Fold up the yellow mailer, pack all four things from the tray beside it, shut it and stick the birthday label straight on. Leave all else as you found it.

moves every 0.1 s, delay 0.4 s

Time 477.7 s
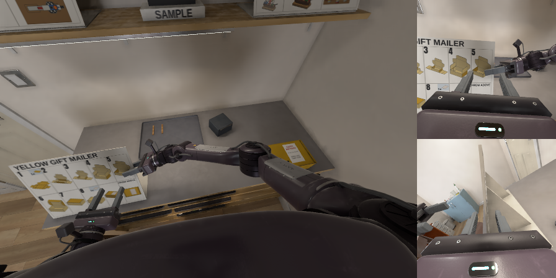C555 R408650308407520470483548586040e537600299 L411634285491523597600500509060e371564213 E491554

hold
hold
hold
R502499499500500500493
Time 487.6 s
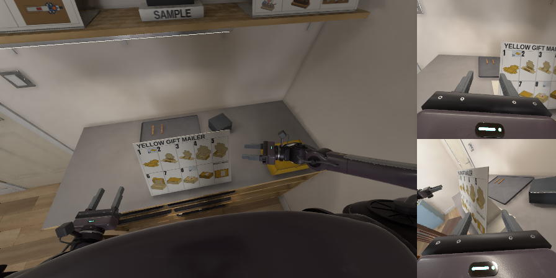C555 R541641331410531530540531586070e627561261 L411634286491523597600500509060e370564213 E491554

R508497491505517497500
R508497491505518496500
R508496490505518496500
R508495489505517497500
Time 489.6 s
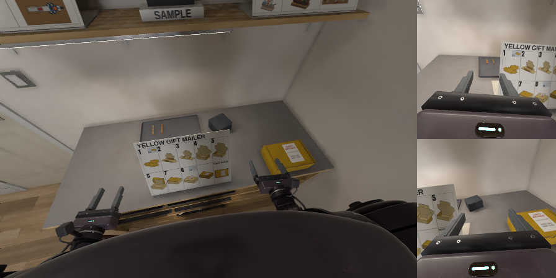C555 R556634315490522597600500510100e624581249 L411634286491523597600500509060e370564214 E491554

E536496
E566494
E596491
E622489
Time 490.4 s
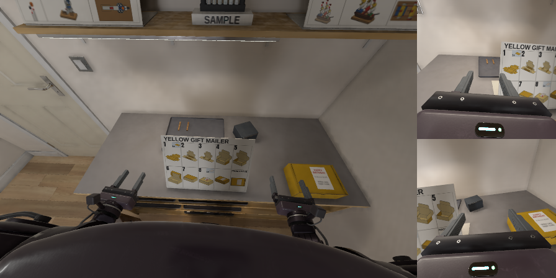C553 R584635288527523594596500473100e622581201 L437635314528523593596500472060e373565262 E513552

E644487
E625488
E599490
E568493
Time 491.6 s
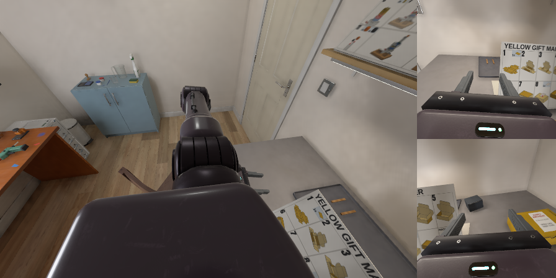C546 R583637170597523507507500400100e514584104 L558637316597523506506500400060e487567359 E583546

E480503
E454506
E423509
E393512
E369515
E352517
E343518
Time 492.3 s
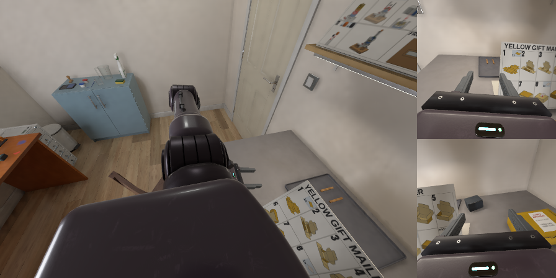C548 R591637184595523523523500403100e534583108 L543637325595523522522500403060e465566355 E574547

E344517
E354516
E373514
E399512
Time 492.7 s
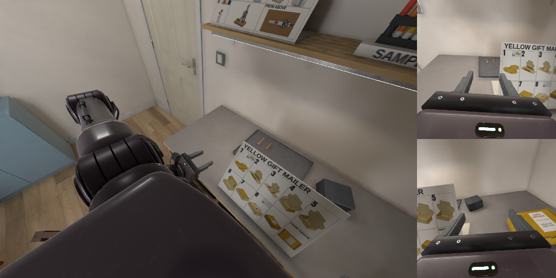C552 R600635246564523573575500434100e598582151 L479635333565523573575500433060e399565313 E538551

E430508
hold
hold
hold
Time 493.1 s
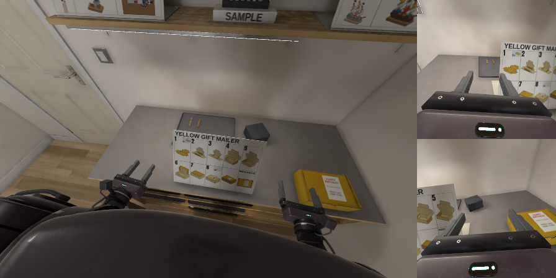C555 R574634300513523597599500487100e625581219 L426634305514523596599500486060e370564244 E505555

hold
hold
hold
hold
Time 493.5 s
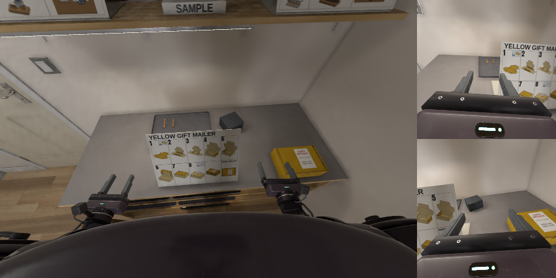C556 R565634309500523597600500500100e626580236 L417634295501523597600500499060e369563227 E497556

B498500500
B490498500
B477495500
B464493500
B453491500
B445489500
B441489500
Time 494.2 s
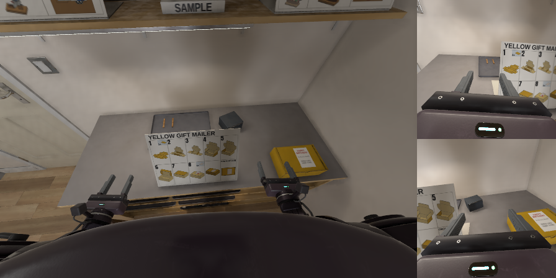C556 R565634309500523597600500500100e626580235 L417634294501523597600500499060e370563225 E497556

B441489500
B444489500
B449490500
B457492500
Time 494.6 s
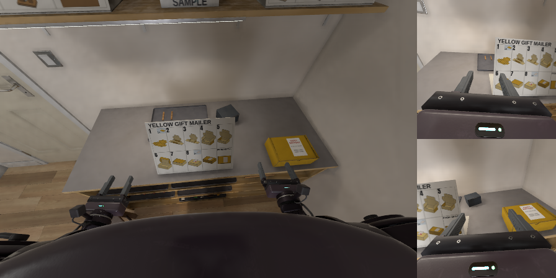C556 R565634309500522597600500500100e626580233 L417634294501522597600500499060e370563223 E497556

B468494500
B481496500
hold
B497503500
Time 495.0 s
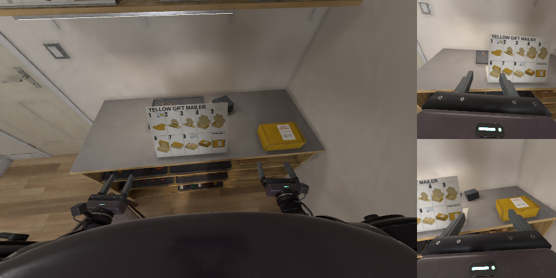C556 R564634310500522597600500500100e626580235 L416634295501522597600500499060e369564226 E497556

B492508500
B485513500
B479517500
B473521500
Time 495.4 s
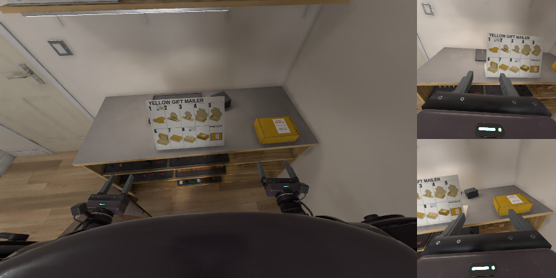C556 R564634310500522597600500500100e625581238 L416634296501522597600500499060e368564228 E497556

B468526499
B465530499
B461533500
B457535500
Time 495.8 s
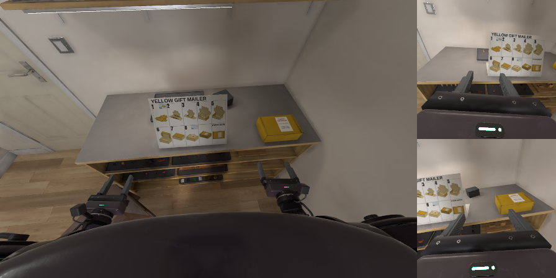C556 R564634308500523597600500500100e625580235 L416634294501523597600500499060e369563225 E497556

B454538499
B451541499
B449543500
B447544500
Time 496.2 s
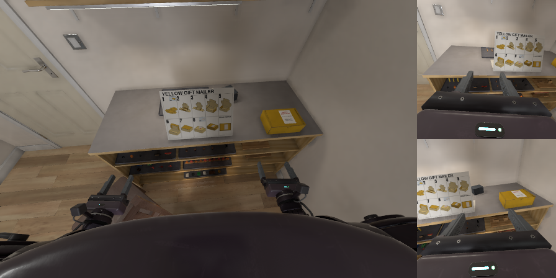C556 R564634309500523597600500500100e623580233 L416634294501523597600500499060e367563223 E497556

B446545499
B446545499
B446545500
B447544500
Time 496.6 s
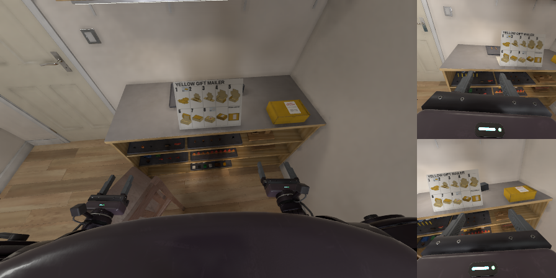C556 R564634309500522597600500500100e625580236 L416634294501523597600500499060e369563227 E497556

B448543499
B451541499
B453540500
B456537500
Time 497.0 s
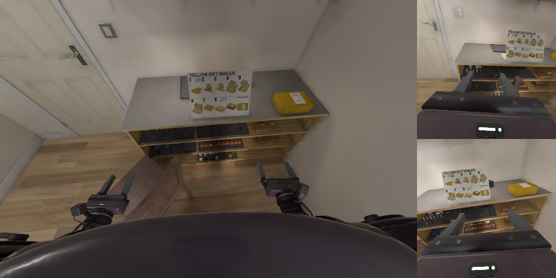C556 R565634309500523597600500500100e623580233 L417634295501523597600500499060e367563224 E497556

B459534499
B464530499
B469526500
B473522500
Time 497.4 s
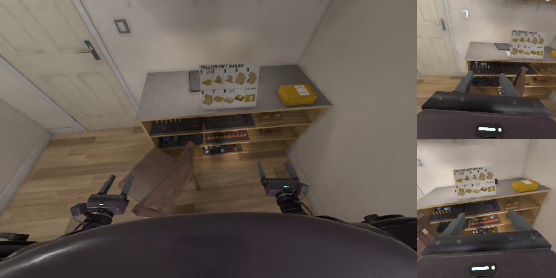C556 R565634310500522597600500500100e624580234 L417634295501522597600500499060e368563225 E497556

B478518500
B484514500
B490509500
B495504500
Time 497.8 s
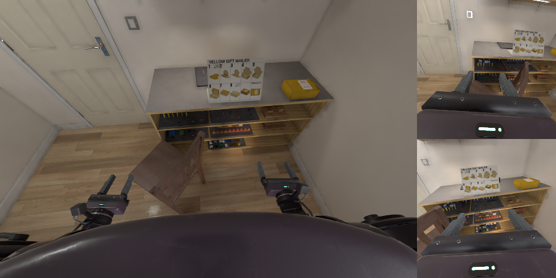C556 R565634310500522597600500500100e625580236 L417634295501522597600500499060e369564226 E497556

hold
hold
hold
hold
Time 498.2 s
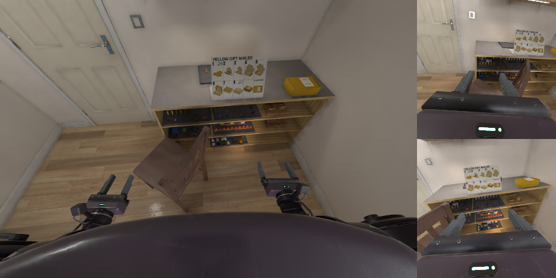C556 R565634310500522597600500500100e626580237 L417634295501522597600500499060e370564228 E497556

hold
hold
B499504499
B498510496
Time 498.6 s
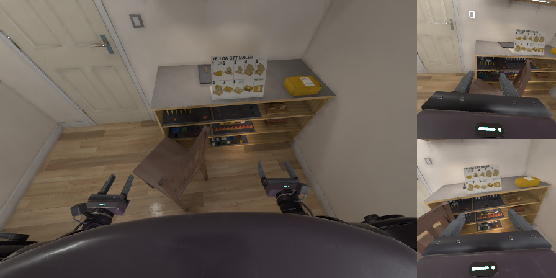C556 R564634309500523597600500500100e625580236 L416634295501523597600500499060e369563226 E497556

B498516494
B497522492
B495527490
B494533488
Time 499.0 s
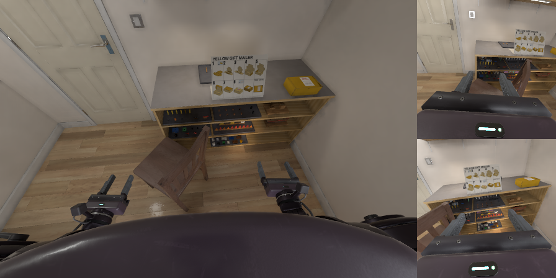C556 R564634309500523597600500500100e624580236 L416634295501523597600500499060e368563227 E497556

B494538487
B494543485
B493547483
B492551481
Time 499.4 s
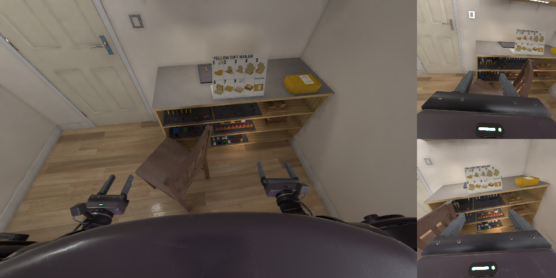C556 R564634309500523597600500500100e623580235 L416634295501523597600500499060e367563227 E497556

B492554480
B491557479
B491560478
B491563477
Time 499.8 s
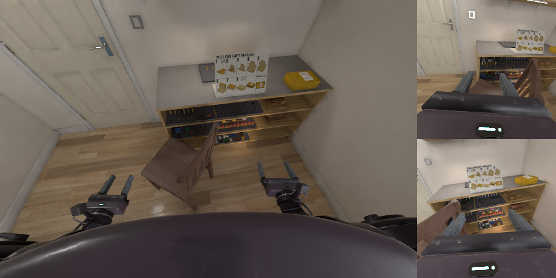C556 R564634309500523597600500500100e622580235 L416634295501523597600500499060e366563227 E497556

B490565476
B490566476
B490566476
B490565476
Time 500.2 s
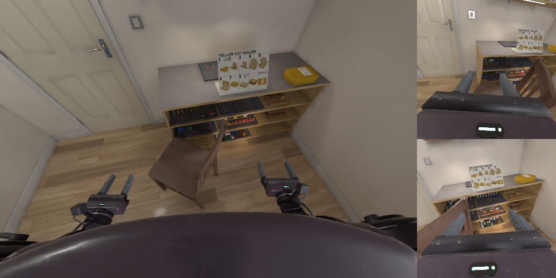C556 R564634310500522597600500500100e622580235 L416634295501523597600500499060e365563227 E497556

B490565476
B491564477
B491563477
B491561478
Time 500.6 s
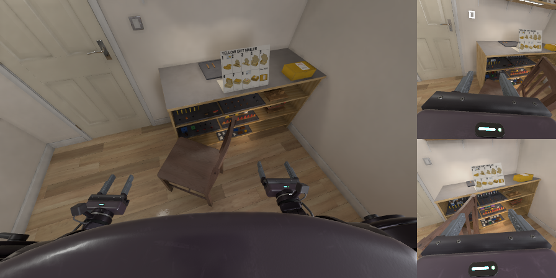C556 R565634310500522597600500500100e622580235 L417634295501523597600500499060e366563227 E497556

B491558479
B491555480
B492551481
B493547483
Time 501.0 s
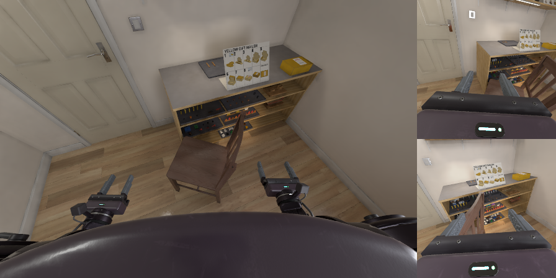C556 R565634310500522597600500500100e626580237 L417634295501523597600500499060e369563227 E497556

B493543485
B494538486
B495533488
B496527490
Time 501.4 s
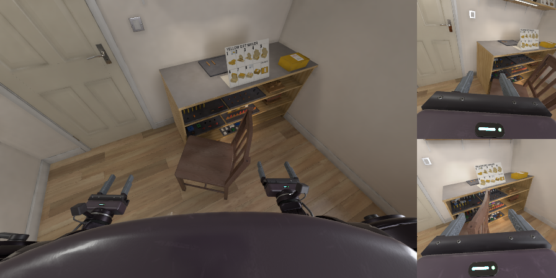C556 R565634310500522597600500500100e626580237 L417634295501522597600500499060e370563227 E497556

B496521492
B497516494
B498510496
hold
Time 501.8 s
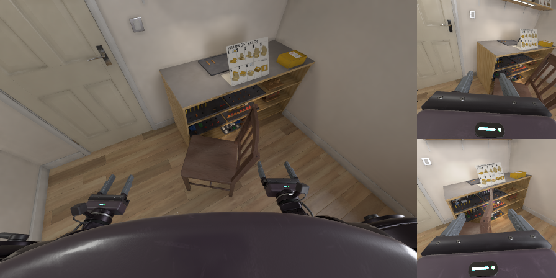C556 R565634310500522597600500500100e625580236 L417634295501523597600500499060e369564227 E497556

hold
hold
R498516501499501500490e494513492 L511515508499501500530
R494531502e487526484 L519531516
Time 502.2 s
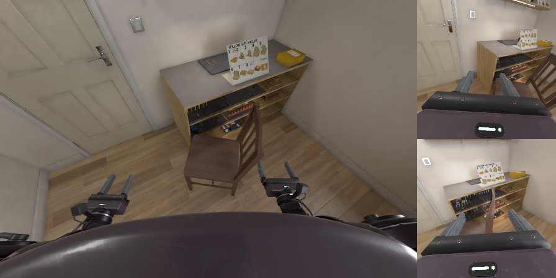C556 R565634310500522597600500500100e626580237 L417634295501523597600500499060e370564227 E497556

R492537503498502500500e484529481 L521536519498501500500
R493536504498502500500e482527482 L522535519498502500500
R494536504498502500500e482524487 L523535520498502500500
R494535504497502501500e483523493 L523536520497502501500
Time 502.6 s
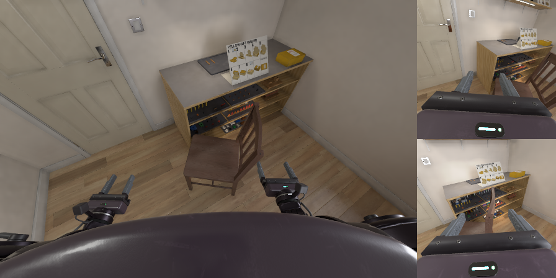C556 R563639310501523597600500499100e622586233 L419639297502523597600500498060e370572227 E497556

R494534505497502501500 L523536520497502501500
R494535504498501500500 L523536519498502500500
R494535504498501500500 L523536519498502500500
R494535503498502500500 L523535520498502500500
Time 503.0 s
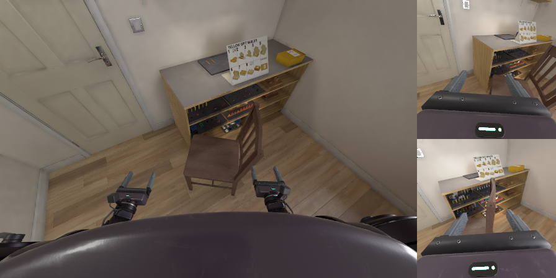C556 R561655312504526597600500496090e615598227 L429655307504526597600500496090e377588229 E497556

R494536503498502500500 L523535520498501500500
R494537504497502500500 L522536519497501500500
R495536504 L521535519497502500500
R495533503498502500500 L518533518498502500500
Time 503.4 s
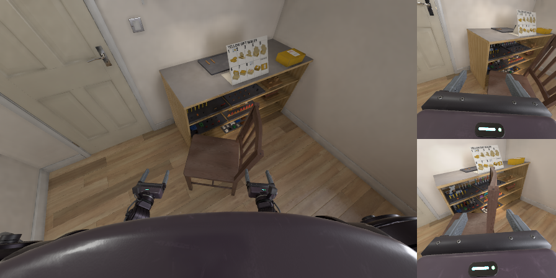C556 R558669314506528596600500494090e609605226 L438669315506528596600500493090e384598232 E497556

R497520501 L511520510
hold
hold
hold
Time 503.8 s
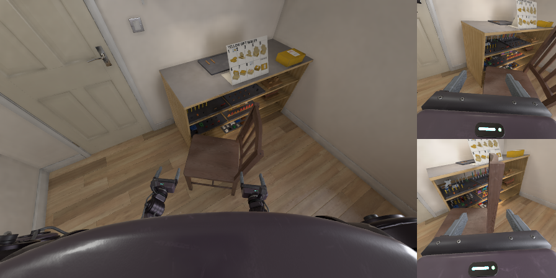C556 R556685316508531595600500491090e598614227 L448685324508531595600500491090e395610237 E497556

R500500499
hold
hold
L499500500
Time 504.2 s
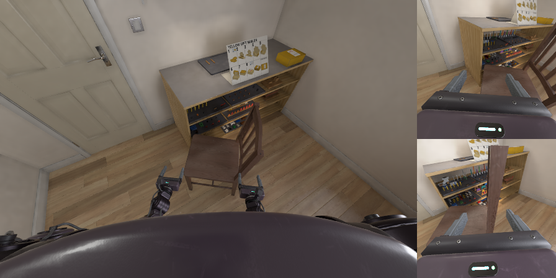C556 R555690317510532594599500490090e594616227 L450690327509532594600500490090e400614238 E497556

hold
L500499499
hold
hold
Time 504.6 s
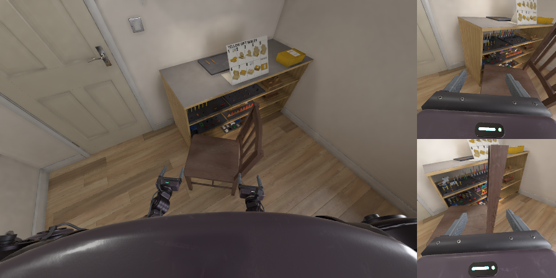C556 R555690317510532594599500490090e594616227 L450690327509532594600500490090e400614238 E497556

R500500499 L500500499
R500502499 L500503499
R500506500e502506502 L500506499e499506503
R500509500e503510502 L500509499e497510503
R500512499e503513501 L500511500e498513501
R500514499e501515500 L500514500e499515501
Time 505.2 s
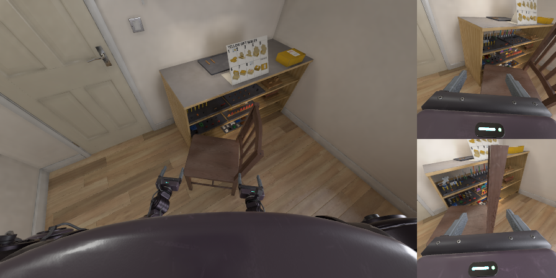C556 R555691317510532594599500490090e594616227 L450691327509532594600500490090e400614238 E497556

R500518499e501518500 L500518499e500518501
R500521499e500520500 L500520499e501520500
R500523500e498521500 L500523500e502522500
R500524500e497522500 L500525500e503522500
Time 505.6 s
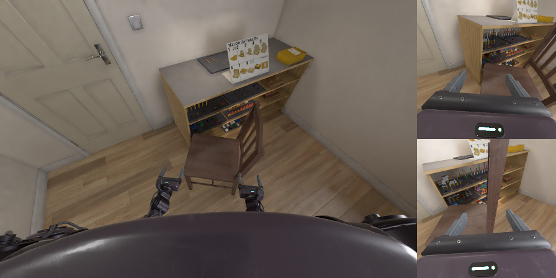C556 R555690317510533594599500490090e595617228 L450690327509532594600500490090e399614239 E497556

R500523499e499521501 L500523499e502522500
R500521499e500520501 L501521499e500521500
R500520499e501520500 L501520499e500520500
R500519500e501520500 L500519499e499520500
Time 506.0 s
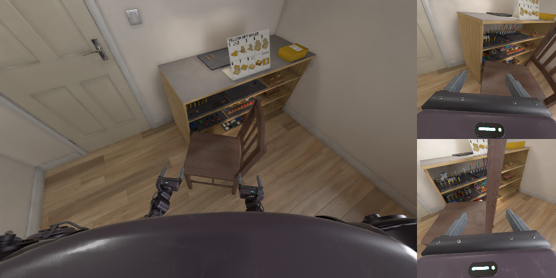C556 R555691317510532594599500490090e594618228 L450692327509532594600500490090e400615239 E497556

R500519500e501520500 L500519499e499520500
R500520499e501520500 L500520500e500520500
R500521499e500520500 L500520500e500520500
R500520499e500520500 L500519499e499520500
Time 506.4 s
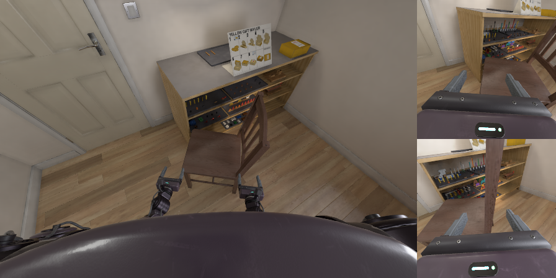C556 R555692317510532594599500490090e593618228 L450692327509532594600500490090e401615239 E497556

R500520500e500520500 L501520499e500520500
R500520499e501520500 L500520499e500520500
R500519499e501520500 L500519499e499520500
R500520500e501520500 L500520499e499520500
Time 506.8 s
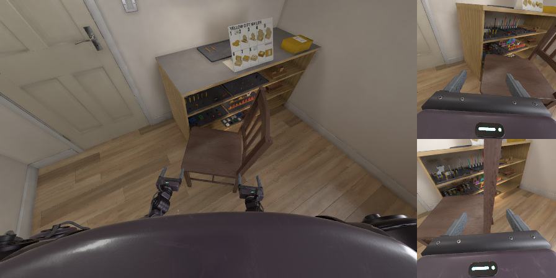C556 R555692317510533594599500490090e593617228 L450692327509532594600500490090e401614239 E497556

R500520500e501520499 L500520500e500520500
R500519499e501520499 L500519500e499520500
R500520499e501520500 L500520499e500521500
R500521499e501520500 L500520499e500520500
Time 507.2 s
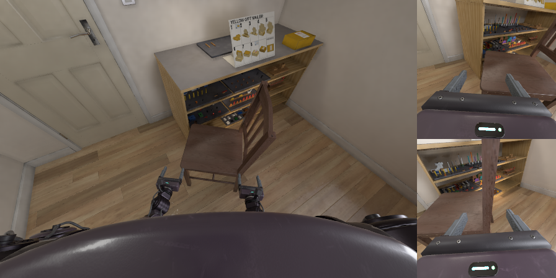C556 R555692317510532594599500490090e593618228 L450692327509532594600500490090e401615239 E497556

R500520500e501520500 L501519500e499520500
R500520499e501520500 L500520500e500521500
R500520499e501520500 L500520499e500520500
R500521500e500520500 L500521499e500520500
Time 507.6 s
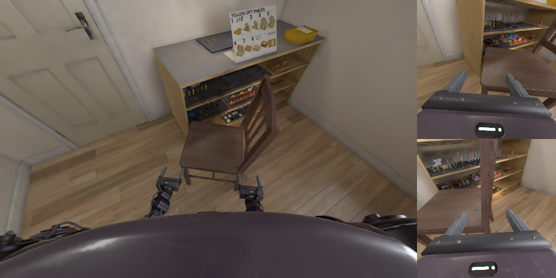C556 R555692317510532594599500490090e593618228 L450692327509532594600500490090e401615239 E497556

R500520500e501520500 L500520500e500520500
R500520499e501520500 L500520500e500520500
R500520499e500520500 L500520499e500520500
R500519500e501520500 L500519499e499520500
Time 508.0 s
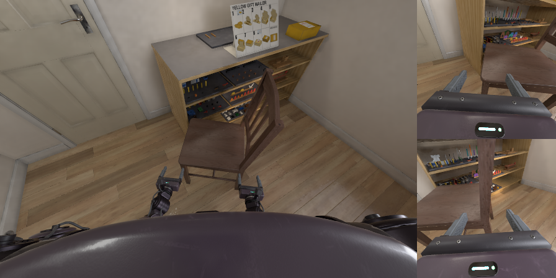C556 R555692317510533594599500490090e593618228 L450692327509532594600500490090e401615239 E497556

R500520500e501520500 L500520499e500521500
R500521499e500520500 L500521500e500521500
R500520499e501520500 L501520500e500520500
R500520500e501520500 L500520499e500520500
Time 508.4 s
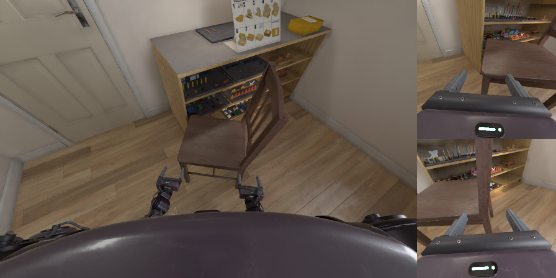C556 R555692317510532594599500490090e593617228 L450692327509532594600500490090e401614239 E497556

R500520500e500520499 L500520499e499520500
R500519500e501520499 L500519500e499520500
R500521499e501520500 L500520500e500521500
R500521499e501520500 L500520500e500520500
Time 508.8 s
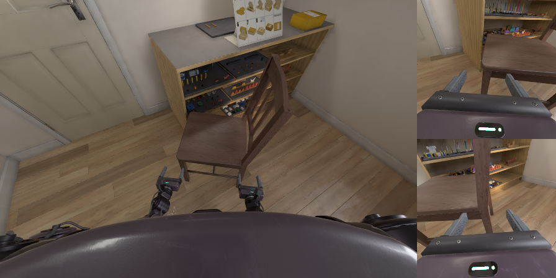C556 R555692317510532594599500490090e593617228 L450692327509532594600500490090e401614239 E497556

R500520500e501520500 L500520499e500520500
R500518500e502520500 L500519499e499520500
R500516500e503519499 L500516500e497519500
R500514499e504517499 L500513500e496516500
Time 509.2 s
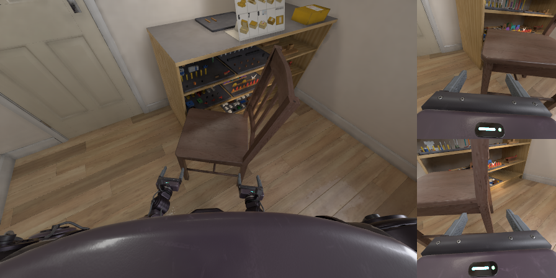C556 R555692317510533594599500490090e594617228 L450692327509532594600500490090e401614239 E497556

R500511499e503512500 L500510500e498512500
R500507499e501507500 L500507499e500507500
R500504500e500503500 L500504499e500503500
hold
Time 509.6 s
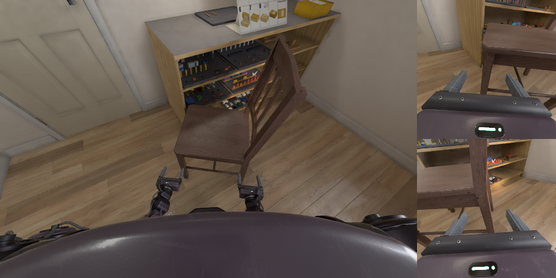C556 R555691317510532594599500490090e594617228 L450691327509532594600500490090e400614239 E497556

hold
L500500500
hold
hold
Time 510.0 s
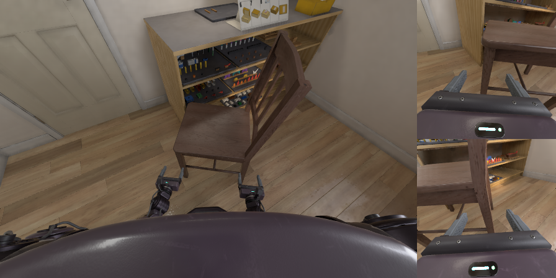C556 R555690317510532594599500490090e595616228 L450690327509532594600500490090e399613239 E497556

R500501499 L500501500
R500507499e501507500 L500507500e500507500
R500516500e501516500 L500516499e499516500
R500522500e500521500 L500523499e500522500
R500524500e498522500 L500525500e502523500
R500524500e498522500 L500523500e502522500
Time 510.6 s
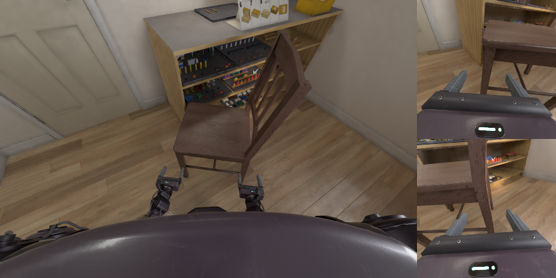C556 R555690317510532594599500490090e594616228 L450691327509532594600500490090e400613239 E497556

R501521500e500521500 L500521499e500521500
R500516499e504518500 L500515499e496518500
R500508499e504511499 L500507500e496511500
hold
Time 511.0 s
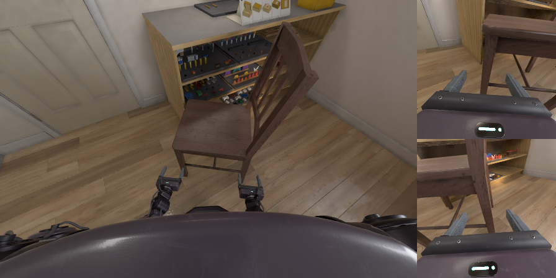C556 R555691317510533594599500490090e594617228 L450692327509532594600500490090e400614239 E497556

hold
hold
hold
R501502512 L503502513
